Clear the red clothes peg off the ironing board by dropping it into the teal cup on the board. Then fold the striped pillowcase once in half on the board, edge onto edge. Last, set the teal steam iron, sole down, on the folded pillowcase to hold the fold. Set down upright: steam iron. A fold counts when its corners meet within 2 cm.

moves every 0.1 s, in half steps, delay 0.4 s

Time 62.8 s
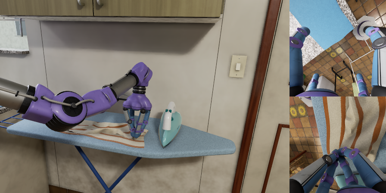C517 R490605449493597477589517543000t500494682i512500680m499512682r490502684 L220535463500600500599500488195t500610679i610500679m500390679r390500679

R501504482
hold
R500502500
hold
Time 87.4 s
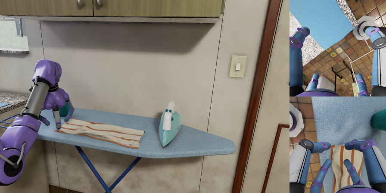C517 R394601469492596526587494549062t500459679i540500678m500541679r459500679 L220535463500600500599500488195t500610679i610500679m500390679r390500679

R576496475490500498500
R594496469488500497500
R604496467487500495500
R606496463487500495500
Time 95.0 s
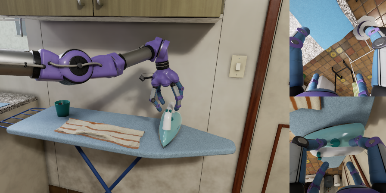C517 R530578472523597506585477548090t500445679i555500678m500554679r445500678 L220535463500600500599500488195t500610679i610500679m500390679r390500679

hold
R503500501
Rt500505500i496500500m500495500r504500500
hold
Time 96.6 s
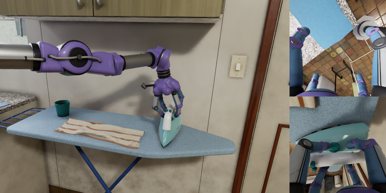C517 R532587473523597507585476546063t500458679i544500678m500541679r456500678 L220535463500600500599500488195t500610679i610500679m500390679r390500679

Rt500504500i496500500m500495500r504500500
Rt500504501i496500501m500495500r504500501
Rt500504501i496500501m500495500r504500501
Rt500505500i495500500m500495500r505500500
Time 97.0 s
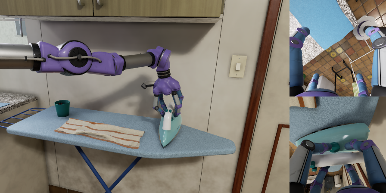C517 R532587473523597507585476546052t500464679i539500678m500535679r461500678 L220535463500600500599500488195t500610679i610500679m500390679r390500679

Rt500506500i494500500m500494500r506500500
Rt500506500i494500500m500494500r506500500
Rt500506500i495500500m500494500r506500500
Rt500506500i494500500m500494500r506500500
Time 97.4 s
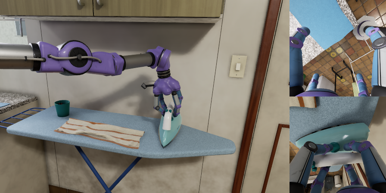C517 R532587473523597507585476546041t500469679i535500679m500529679r465500679 L220535463500600500599500488195t500610679i610500679m500390679r390500679

Rt500506500i494500500m500494500r506500500
Rt500506499i494500499m500494499r506500499
Rt500500499i494500499m500499499r506500499
Ri499500500r506500500
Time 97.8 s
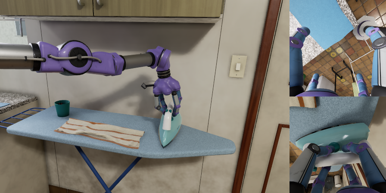C517 R532586473523597507585476546027t500476679i528500679m500522679r472500679 L220535463500600500599500488195t500610679i610500679m500390679r390500679

Rr505500500
Rr505500500
Rt500510495i485500492m501485492r513500492
Rt500520489i471500482m501472482r525500482
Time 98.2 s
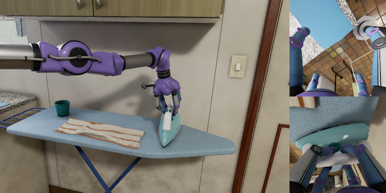C517 R532587473523597507586476546021t500479679i523500679m499520680r479500679 L220535463500600500599500488195t500610679i610500679m500390679r390500679

Rt500526484i462501474m501463474r534499474
Rt500522486i471503480m503469478r529497479
Ri476503483m500473480r526500481
Rt500517489
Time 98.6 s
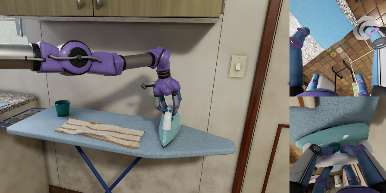C517 R532587473523597507586476546016t500481678i519499677m499517678r484501678 L220535463500600500599500488195t500610679i610500679m500390679r390500679

hold
R498486501
R500470500
R499454498
R493444499501498502500r525501481
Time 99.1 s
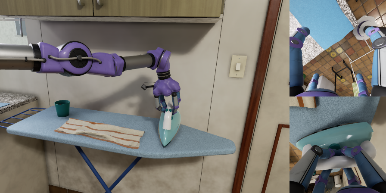C517 R532588473523597507585476546002t500488674i510498672m500509674r490500673 L220535463500600500599500488195t500610679i610500679m500390679r390500679

R486438498501494502500
R475450498500488500500
R465466496498482501500
R450484496499476503500
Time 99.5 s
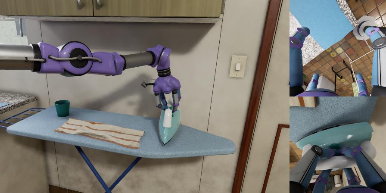C517 R532583474523597507585476546002t500487674i510498672m500509674r490500673 L220535463500600500599500488195t500610679i610500679m500390679r390500679

R439490496499472503500
R431494493499466503500
R428494495499464503500
R427494493499462503500r525501482
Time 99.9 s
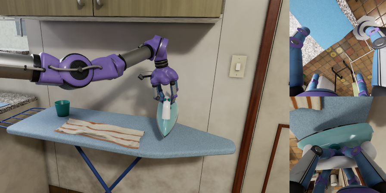C517 R528575473523597509581476553002t500488674i510498672m500509674r490500673 L220535463500600500599500488195t500610679i610500679m500390679r390500679

R425496494499462503500
R428494495499462503500
R426494496497464503500
R428494495497464503500
